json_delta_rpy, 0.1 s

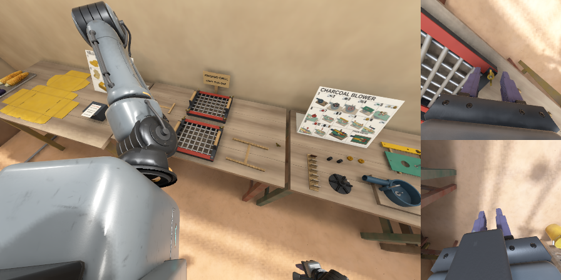R 554 -130 771, 0 0 -100, 0 -100 0, 24. L -44 511 879, 0 0 -100, -99 -13 0, 44. Base. Head 85 58. Camera 166 69 1607, 5 53 -85, 100 -9 0

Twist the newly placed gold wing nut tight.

{"left": {"position": {"x": 0.0, "y": 0.8, "z": 0.5}, "rotation": {"roll": 0.2, "pitch": 0.0, "yaw": 2.7}}}
